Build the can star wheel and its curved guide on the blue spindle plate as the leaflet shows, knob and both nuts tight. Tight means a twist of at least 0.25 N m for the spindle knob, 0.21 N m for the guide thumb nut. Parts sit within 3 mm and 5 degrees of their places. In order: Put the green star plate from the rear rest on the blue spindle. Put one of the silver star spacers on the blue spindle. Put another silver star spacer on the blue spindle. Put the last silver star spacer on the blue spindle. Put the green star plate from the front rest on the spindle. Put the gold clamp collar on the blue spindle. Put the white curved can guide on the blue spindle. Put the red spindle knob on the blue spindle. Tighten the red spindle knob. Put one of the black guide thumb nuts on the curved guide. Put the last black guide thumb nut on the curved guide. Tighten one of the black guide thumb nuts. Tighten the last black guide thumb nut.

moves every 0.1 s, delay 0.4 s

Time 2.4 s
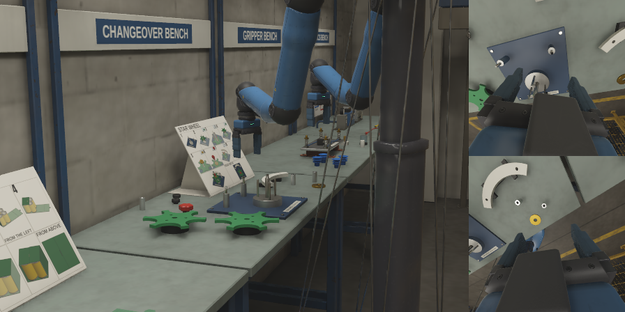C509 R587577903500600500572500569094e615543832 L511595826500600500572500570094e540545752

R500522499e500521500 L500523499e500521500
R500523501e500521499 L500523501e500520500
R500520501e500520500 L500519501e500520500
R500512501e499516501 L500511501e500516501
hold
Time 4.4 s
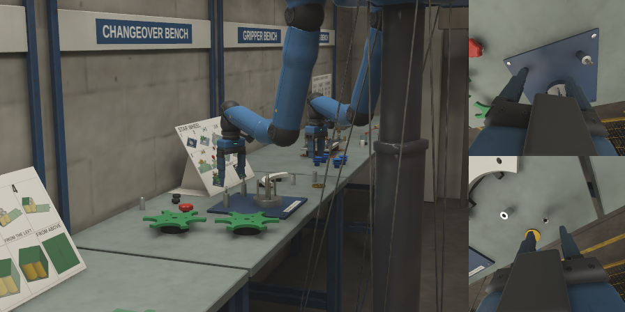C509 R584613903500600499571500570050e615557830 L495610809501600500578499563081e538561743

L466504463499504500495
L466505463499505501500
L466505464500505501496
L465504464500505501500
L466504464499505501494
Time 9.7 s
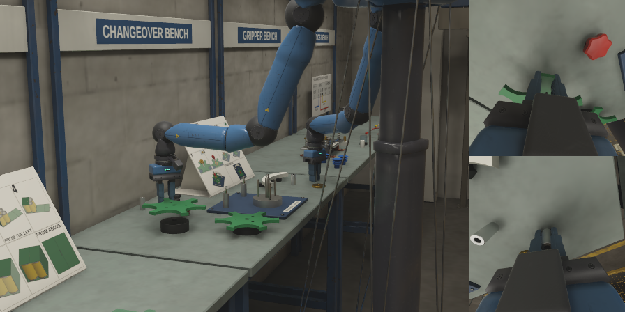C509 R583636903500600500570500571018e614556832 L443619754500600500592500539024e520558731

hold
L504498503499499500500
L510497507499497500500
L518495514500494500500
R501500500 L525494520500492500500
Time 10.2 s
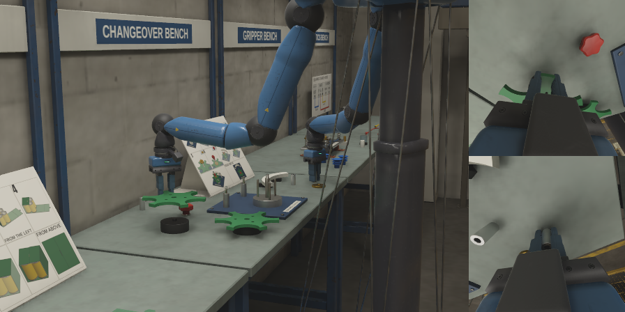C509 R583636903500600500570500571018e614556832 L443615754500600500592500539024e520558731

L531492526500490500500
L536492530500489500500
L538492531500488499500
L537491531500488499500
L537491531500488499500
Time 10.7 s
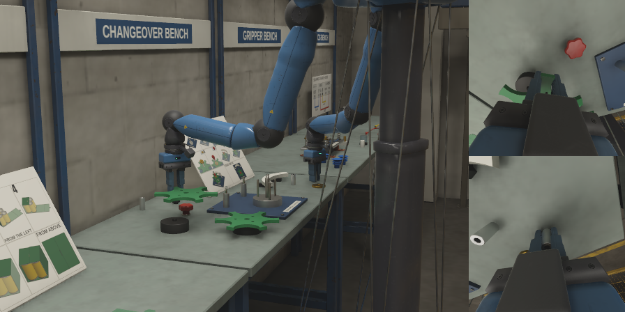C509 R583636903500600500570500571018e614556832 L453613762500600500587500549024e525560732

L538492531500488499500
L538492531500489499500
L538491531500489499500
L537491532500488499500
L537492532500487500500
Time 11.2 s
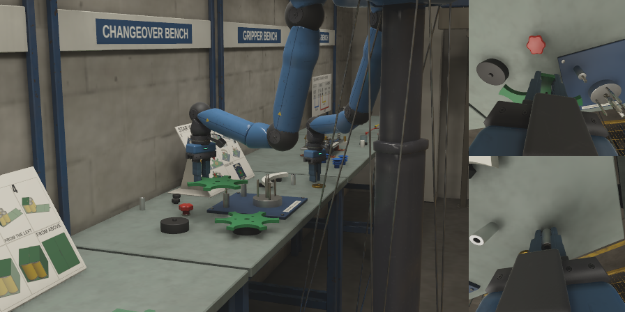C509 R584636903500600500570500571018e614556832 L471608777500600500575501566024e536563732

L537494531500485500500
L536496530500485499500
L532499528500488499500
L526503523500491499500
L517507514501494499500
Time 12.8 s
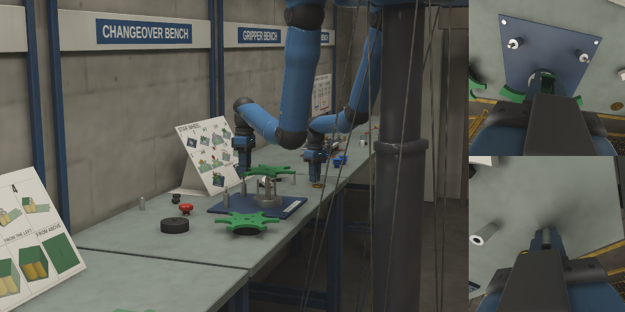C509 R584636903499600500570500571018e614556832 L509607809500600500537500593024e543563738

L500507499
L500508499
L501514500
L501521500
L500525500
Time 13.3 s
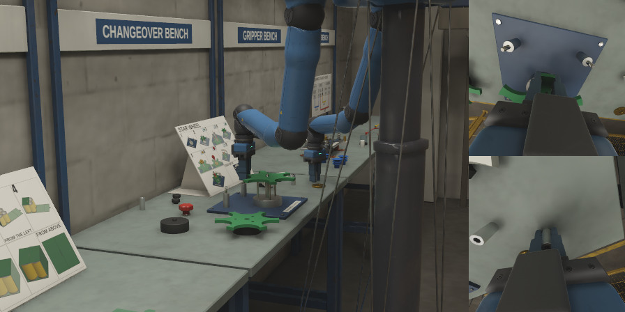C509 R584636903500600500570500571018e614556832 L509613809500600500537500593024e543563738

L500526500
L500520499
L500511499
L501504500
hold
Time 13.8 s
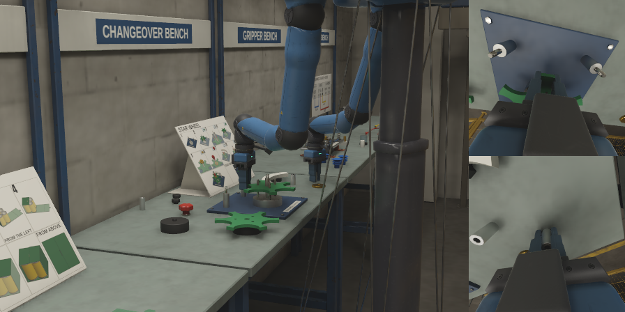C509 R584636903499600500570500571018e614556832 L509623809500600500537500593024e544563737

hold
hold
L500500499500500500518
hold
hold
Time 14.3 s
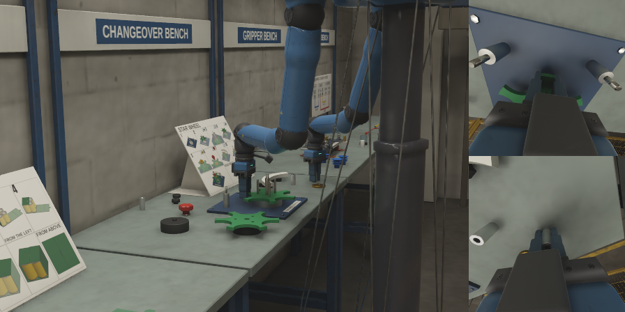C509 R584636903500600500570500571018e614556832 L509630809500600500537500593024e544563737

hold
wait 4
R500494500 L500497500
R499486499 L500494500
R496476494 L500489500
R492469487 L499485500
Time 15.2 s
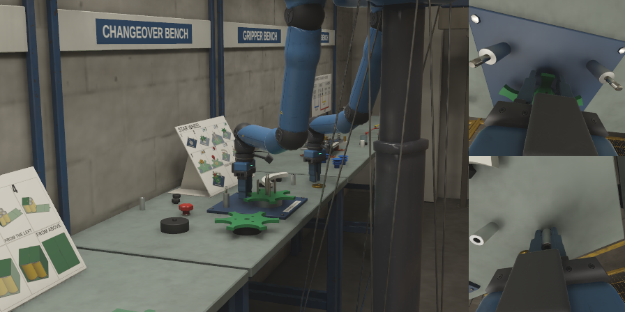C509 R584636903500600500570500571018e614556832 L509630809500600500537500593042e544563737

R486470475 L491484498500500501500
R479474465 L481485497501501502500
R474481460 L468488496502501504500
R472487457 L456491495503500507500
R472492456 L451494494503500508500
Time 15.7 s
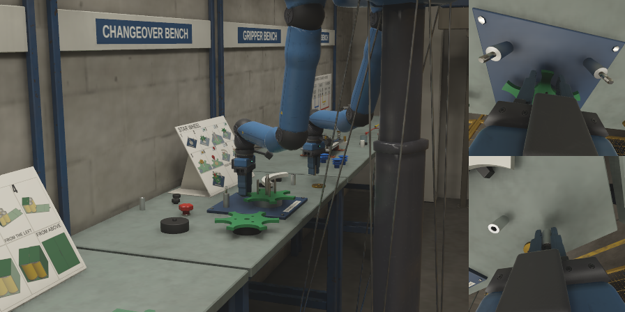C509 R582626901499600500571500571018e615558828 L509625809500600500537500593042e544563737

R473494456 L450496494503501508500
R473494456 L450497494503501507500
R472494455499500500500 L450497494503501507500
R472494456 L450497494503501507500
R472494456 L450498494503501507503
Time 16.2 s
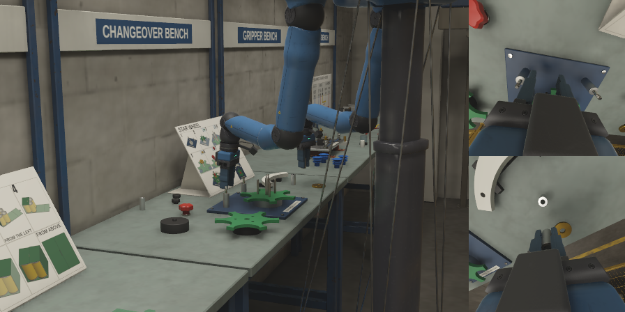C509 R568616879500600501570500571018e615562815 L489619807491599504538500592042e540562738

R472494456 L449498494503500507500
R472494456 L449498494502500507500
R472493456 L450497494502501507500
R472493456 L450497494503501507500
R472494456 L450499493503501508500
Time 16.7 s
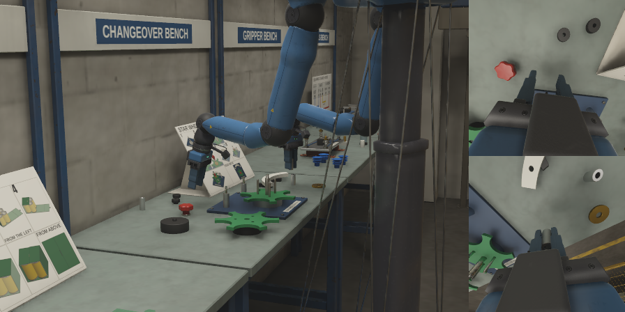C509 R554613857500600500570500571018e616563807 L464618804480597510540499592042e531560741

R472494456 L451501494503501509500
R472494456 L456505495503500508500
R472495456 L463508495503500506500
R475497459 L476509497
R478499464 L489508499501500502500
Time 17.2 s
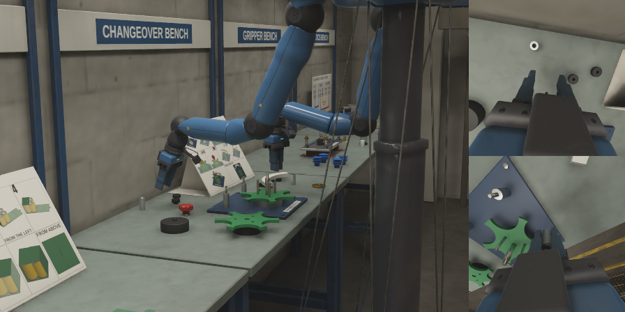C509 R537609831500600500571500571018e611563803 L433617800466593516542500591045e518555745

R485502475 L498505500
R492503486
R497502494 L501500501
hold
hold
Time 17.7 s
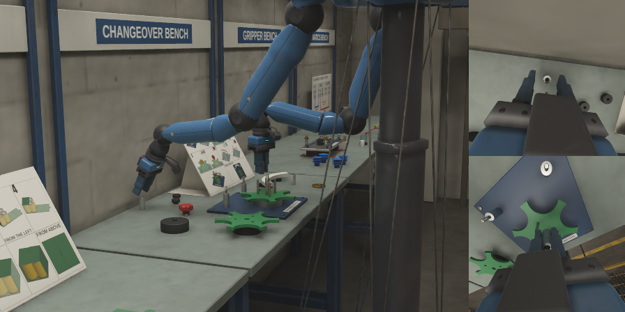C509 R524607810500600500570500571018e601560800 L416621798459589519542500591045e507549747

hold
R500503500 L500504502
R499506500 L500511503
R500508500 L500520502
R500508500 L501525501
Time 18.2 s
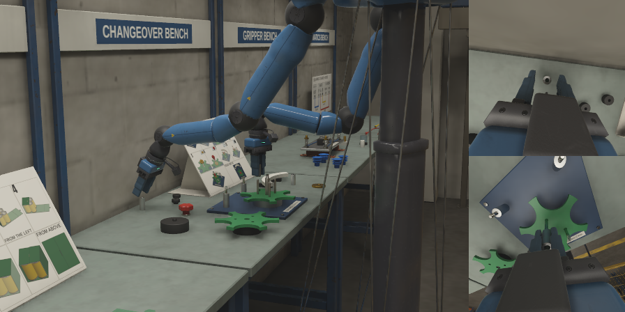C509 R520608804500600500570500571018e599560799 L416622798458588519542500591045e507549748

R500510500 L500521501
R500514500 L500514500500501500460
R500521500 L500507500500501500460
R500525500 L501502499500500500460
R501520500
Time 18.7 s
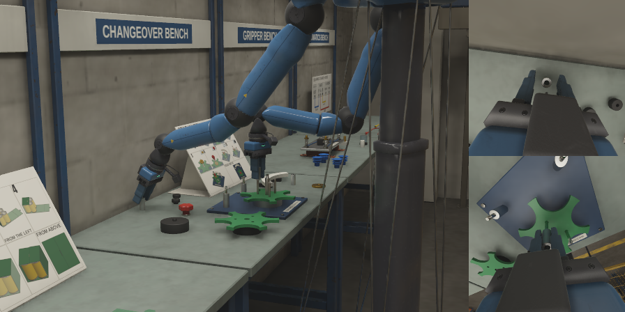C509 R520612804500600500570500571018e600560799 L416630799458589519542500591045e503545750

R501512500 L500499500
R500506500
hold
hold
L500500500500500500464
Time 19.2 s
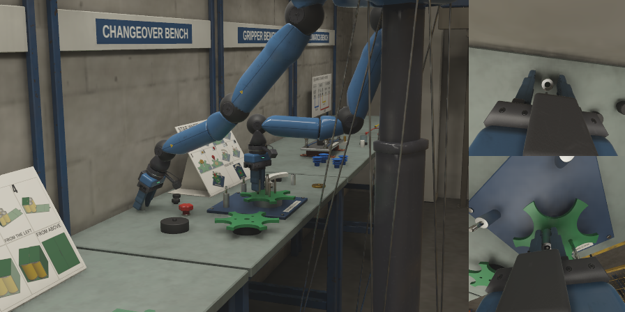C509 R520623804500600500570500571018e600560799 L416634799458589520542500591045e501543752

hold
hold
hold
hold
hold
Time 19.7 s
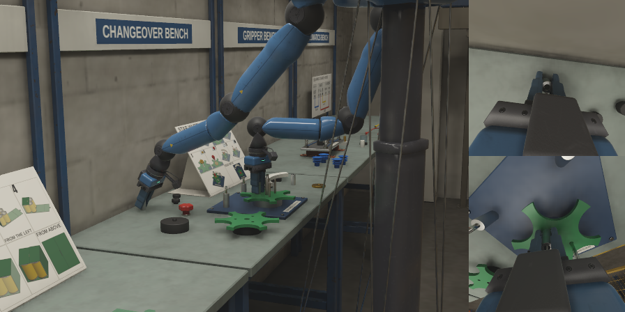C509 R520624804500600500570500571018e600560799 L416634799458589520542500591019e500543752

L501501500
hold
hold
R500500500500500500513
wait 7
R500494500 L500495499
R500488500 L501488499
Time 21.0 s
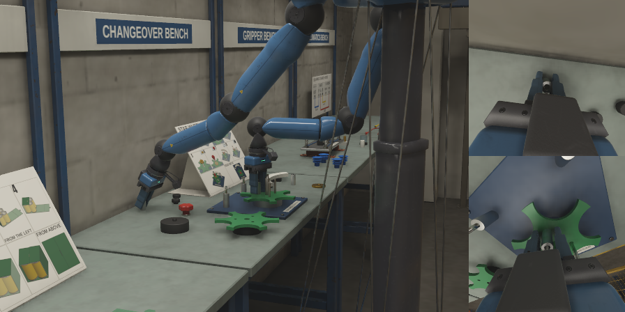C509 R520624804500600500570500571031e600560799 L416634799458588520542500591019e500543752

R500480500 L507478500500502500500
R501473500 L514471500500505500500
R503470504 L526470499500507500500
R506470512500500500504 L539473499499509499500
R511476524 L549479499499510499500
R517487537500500499505 L553484499499510499500
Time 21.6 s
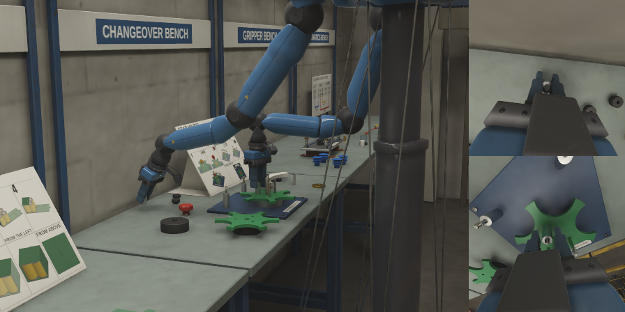C509 R520617804500600500570501571031e600560799 L418627799459589520544500590019e506547749

R520496545 L555489499500510499500
R521503547501500500507 L554491498500509499500
R521507547 L555492498500508499500
R521509547 L555492498500509499500
R521510547 L554492498500509499500
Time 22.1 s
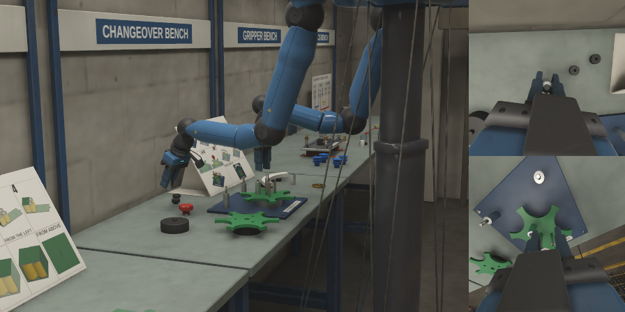C509 R526605817500600499570501571035e603561801 L442615798463589526559501580019e527560738

R521510547500500499503 L554491498500509500500
R521510547 L555492498500509500500
R521510547 L555492498500508499500
R521510547 L555492498501508499500
R520509547501500500503 L555492498501509500500
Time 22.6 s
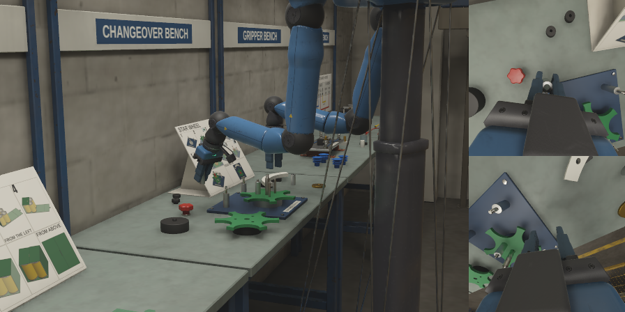C509 R538610844500600499570500571042e608562807 L472610796469590532572500570019e547564725

R520510547 L555492498501510500500
R520511547 L555493498501510500500
R519512544 L553497499501510500500
R517513540 L549502499501509500500
R513513530 L537506499501507500500
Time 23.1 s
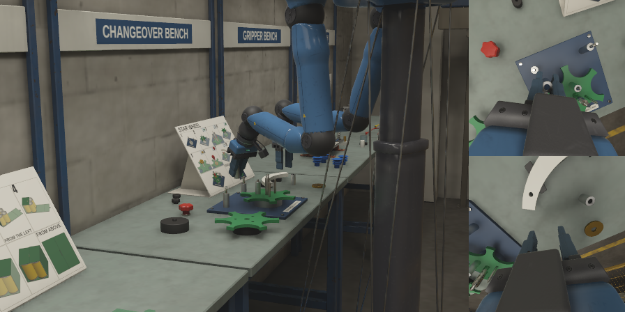C509 R550615870500600499570501571044e608560815 L503605795474589537582500557019e560563709

R507511517 L522509500501505500500
R503507507 L510508499
hold
L501501500
hold
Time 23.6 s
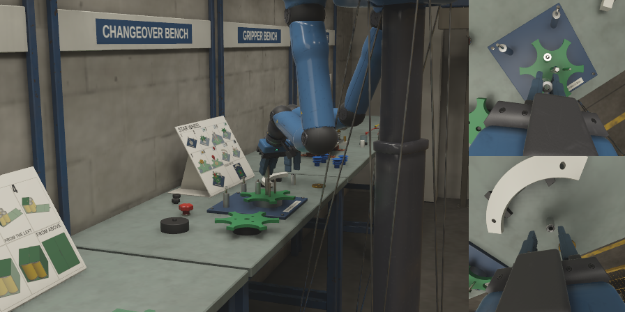C509 R559623890500600499570500571044e606557826 L527605794479589542590501544019e559559692

hold
hold
R501505500 L499502501
R501512500 L498505502
R501520501 L499507502
R500524501 L500507501
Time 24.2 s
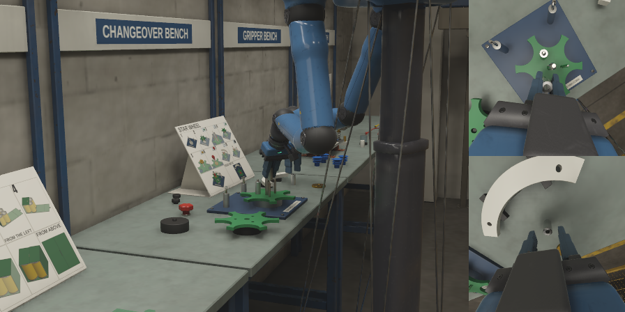C509 R560624891500600500570500571044e606556827 L529607794480588542590500543019e558559691

R500521500 L500510500
R500514499500501501460 L500514500
R500506499500501501460 L500521500
R501501500500500500460 L500525500
R501500500500499500460 L500521500
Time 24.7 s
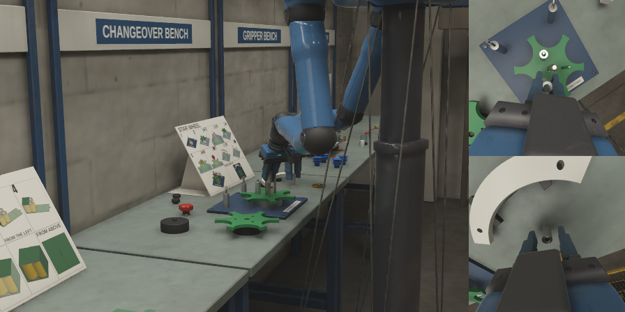C509 R560632892500600500570500571044e605555829 L528610794480588542590500543019e558559692

L500513500
L500506500
hold
hold
hold
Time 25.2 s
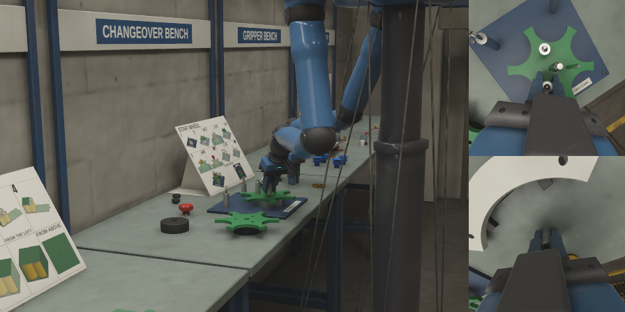C509 R560636891500600500571500571019e605555829 L528621794480588542590500543019e558559692

hold
L500500500500500500513
hold
hold
hold
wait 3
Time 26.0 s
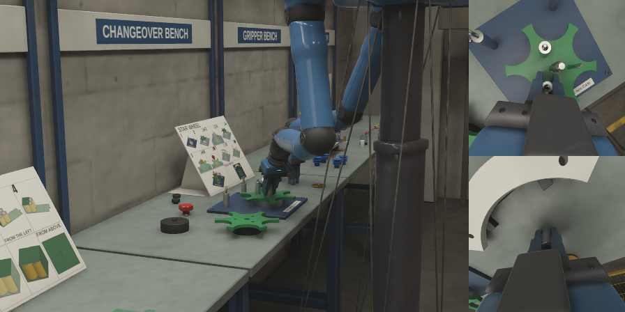C509 R560636891500600500570501571019e605555829 L528622795480589542590500543021e558559693

hold
R500494500 L500493500
R499487499 L500485500
R498476494500495500500 L500478499
R496468486500490500500 L500473497500501500500
R494470477500487500500 L498478489498504500500
R491476468500485499500 L496487479495507501507
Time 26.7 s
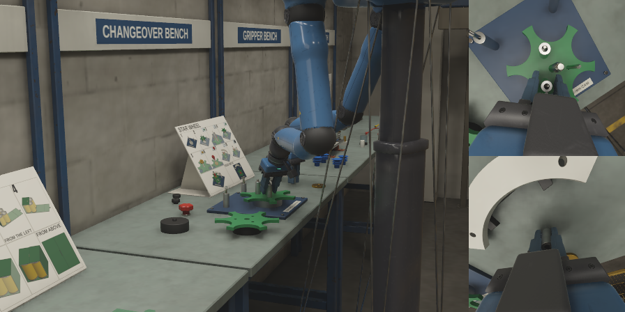C509 R560634891500600500570501571019e605555829 L528620795480588542590500543032e558559692

R489481461500484499500 L494495466489516503500
R488485456500483500500 L492501455483525504511
R487488453499483500500 L490504449482528503500
R486490451499484500500 L490506446483527502517
R486492450499485500500 L491510446484529500500
